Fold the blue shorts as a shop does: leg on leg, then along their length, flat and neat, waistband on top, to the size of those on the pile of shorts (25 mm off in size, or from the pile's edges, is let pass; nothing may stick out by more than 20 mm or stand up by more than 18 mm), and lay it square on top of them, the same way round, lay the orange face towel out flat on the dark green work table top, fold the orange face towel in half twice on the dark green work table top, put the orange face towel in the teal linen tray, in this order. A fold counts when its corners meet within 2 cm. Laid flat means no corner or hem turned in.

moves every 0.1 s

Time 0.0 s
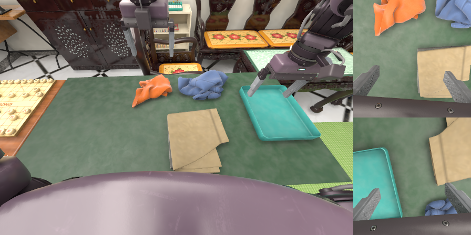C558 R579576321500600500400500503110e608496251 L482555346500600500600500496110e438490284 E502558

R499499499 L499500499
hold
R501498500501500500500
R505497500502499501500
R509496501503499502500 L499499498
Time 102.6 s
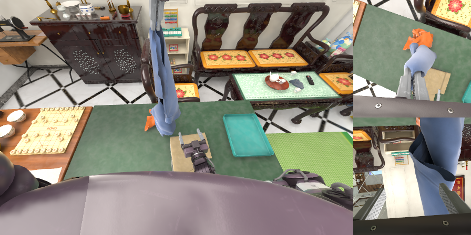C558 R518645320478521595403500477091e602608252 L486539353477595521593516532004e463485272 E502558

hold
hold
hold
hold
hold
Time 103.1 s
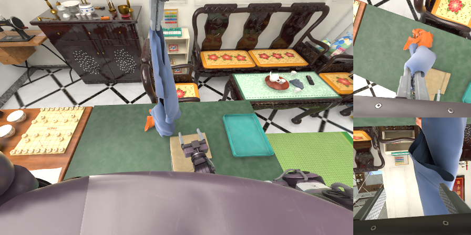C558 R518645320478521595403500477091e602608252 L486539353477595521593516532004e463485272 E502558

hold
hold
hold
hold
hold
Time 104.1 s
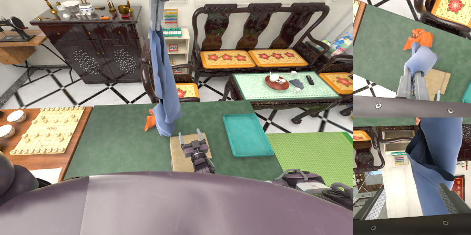C558 R518645320478521595403500477091e602608252 L486539353477595521593516532004e463485272 E502558

hold
hold
hold
hold
hold
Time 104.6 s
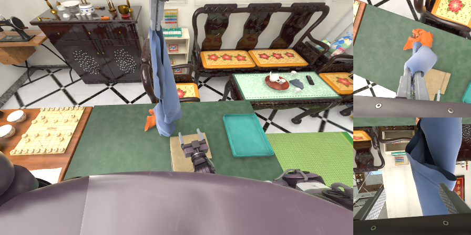C558 R518645320478521595403500477091e602608252 L486539353477595521593516532004e463485272 E502558

hold
hold
hold
hold
hold
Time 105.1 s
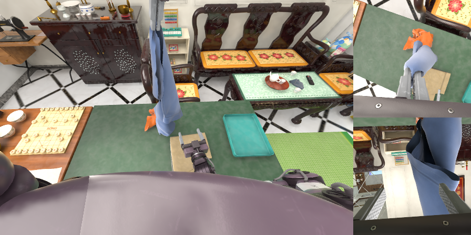C558 R518645320478521595403500477091e602608252 L486539353477595521593516532004e463485272 E502558

hold
hold
hold
hold
hold
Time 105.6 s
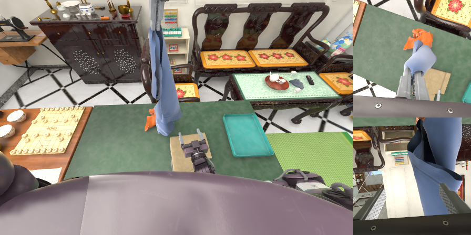C558 R518645320478521595403500477091e602608252 L486539353477595521593516532004e463485272 E502558

hold
hold
hold
hold
hold
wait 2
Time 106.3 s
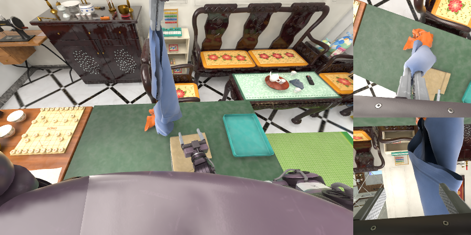C558 R518645320478521595403500477091e602608252 L486539353477595521593516532004e463485272 E502558

hold
hold
hold
hold
hold
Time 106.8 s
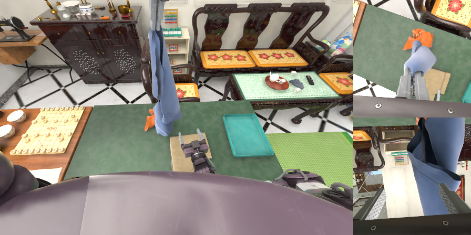C558 R518645320478521595403500477091e602608252 L486539353477595521593516532004e463485272 E502558

hold
hold
hold
hold
hold
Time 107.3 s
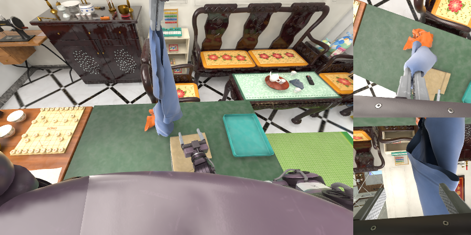C558 R518645320478521595403500477091e602608252 L486539353477595521593516532004e463485272 E502558

hold
hold
hold
hold
hold
